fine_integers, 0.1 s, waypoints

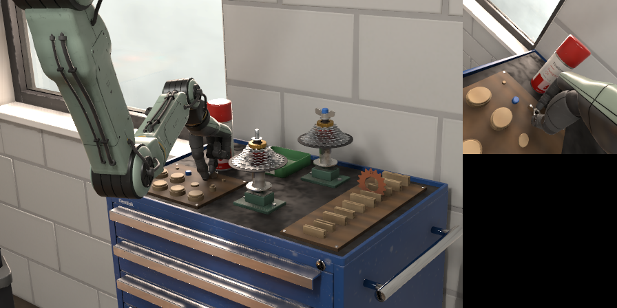R 516 457 17, 1 1 -100, 83 55 2, 4, tips 19 39 148, 21 73 150, 8 53 76, -13 51 68. Base. Camera -190 -1109 656, 42 85 -33, 89 -46 -5
51622,45721,1731,14818,27653,301,431,1931,3945,14835,2115,7260,14963,826,5312,7644,-1348,5083,6761,0,0,0

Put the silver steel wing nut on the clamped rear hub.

51634,45739,2294,14814,27649,321,0,1928,4496,14685,2215,6711,14814,823,5313,7629,-1346,5087,6750,-6,-1,1
